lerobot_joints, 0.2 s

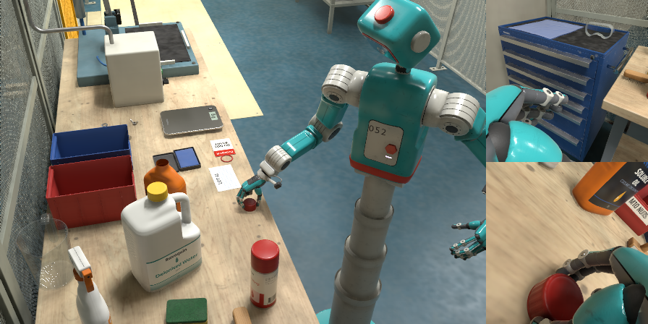R joints -28 13 23 112 3 -49 47, 220 -315 18, 21 8 -98, 62 -78 7, 33, tips 10 8 82, 16 50 83, 4 53 83, -7 27 38, -14 26 34. L joints -25 40 38 119 94 -63 21, 266 237 205, 14 -81 -57, -98 -17 0, 63, tips 10 8 81, 14 -70 82, 3 -70 83, -8 -70 80, -19 -69 68. Torso joints 520. Camera 1174 227 988, -69 -41 -60, -51 86 0
{"right_j1.pos": -28.1, "right_j2.pos": 12.8, "right_j3.pos": 22.8, "right_j4.pos": 111.8, "right_j5.pos": 2.6, "right_j6.pos": -48.6, "right_j7.pos": 47.0, "right_grip.pos": 52, "right_thumb_x.pos": 10.0, "right_thumb_y.pos": 8.4, "right_thumb_z.pos": 82.0, "right_index_x.pos": 15.7, "right_index_y.pos": 50.3, "right_index_z.pos": 82.7, "right_middle_x.pos": 4.2, "right_middle_y.pos": 52.7, "right_middle_z.pos": 82.6, "right_ring_x.pos": -6.6, "right_ring_y.pos": 26.8, "right_ring_z.pos": 38.0, "right_little_x.pos": -13.9, "right_little_y.pos": 26.4, "right_little_z.pos": 34.3, "left_j1.pos": -25.1, "left_j2.pos": 39.8, "left_j3.pos": 38.2, "left_j4.pos": 119.3, "left_j5.pos": 94.1, "left_j6.pos": -63.2, "left_j7.pos": 20.6, "left_grip.pos": 100, "left_thumb_x.pos": 9.9, "left_thumb_y.pos": 7.7, "left_thumb_z.pos": 81.3, "left_index_x.pos": 13.9, "left_index_y.pos": -69.5, "left_index_z.pos": 82.1, "left_middle_x.pos": 2.6, "left_middle_y.pos": -69.9, "left_middle_z.pos": 82.7, "left_ring_x.pos": -8.3, "left_ring_y.pos": -70.2, "left_ring_z.pos": 80.2, "left_little_x.pos": -18.6, "left_little_y.pos": -68.7, "left_little_z.pos": 67.6, "t1.pos": 520.4}

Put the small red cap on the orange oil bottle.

{"right_j1.pos": -28.7, "right_j2.pos": 14.1, "right_j3.pos": 23.9, "right_j4.pos": 115.9, "right_j5.pos": 4.4, "right_j6.pos": -52.7, "right_j7.pos": 46.8, "right_grip.pos": 29, "right_thumb_x.pos": 10.7, "right_thumb_y.pos": 22.9, "right_thumb_z.pos": 80.0, "right_index_x.pos": 14.8, "right_index_y.pos": 43.5, "right_index_z.pos": 81.7, "right_middle_x.pos": 4.1, "right_middle_y.pos": 44.8, "right_middle_z.pos": 80.8, "right_ring_x.pos": -6.7, "right_ring_y.pos": 27.7, "right_ring_z.pos": 37.2, "right_little_x.pos": -13.7, "right_little_y.pos": 26.9, "right_little_z.pos": 33.9, "left_j1.pos": -25.1, "left_j2.pos": 39.8, "left_j3.pos": 38.2, "left_j4.pos": 119.3, "left_j5.pos": 94.1, "left_j6.pos": -63.1, "left_j7.pos": 20.6, "left_grip.pos": 100, "left_thumb_x.pos": 9.9, "left_thumb_y.pos": 7.6, "left_thumb_z.pos": 81.3, "left_index_x.pos": 13.9, "left_index_y.pos": -69.4, "left_index_z.pos": 82.1, "left_middle_x.pos": 2.6, "left_middle_y.pos": -69.7, "left_middle_z.pos": 82.7, "left_ring_x.pos": -8.3, "left_ring_y.pos": -70.2, "left_ring_z.pos": 80.2, "left_little_x.pos": -18.6, "left_little_y.pos": -68.6, "left_little_z.pos": 67.6, "t1.pos": 520.4}
